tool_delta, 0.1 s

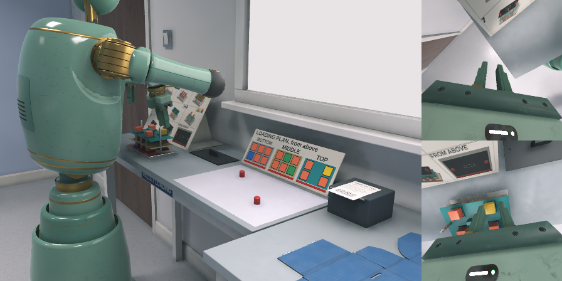R -180 321 1505, 17 98 12, 60 -1 -80, 31. L -380 285 1867, 1 100 0, -26 1 -97, 20. Base. Camera 441, 0 25 97, 100 0 0

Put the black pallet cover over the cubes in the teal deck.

R512517495502500485513 L501500500 B500500500
